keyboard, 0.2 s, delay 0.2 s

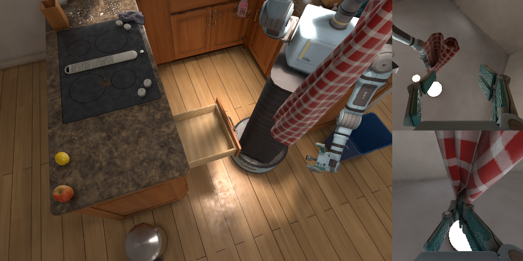R 351 116 420, 49 -34 -80, 85 0 52, 3. L 517 882 309, -70 -71 -3, -31 35 -88, 90. Camera 1970, 0 90 44, 100 0 0

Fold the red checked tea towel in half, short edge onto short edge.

R> x2
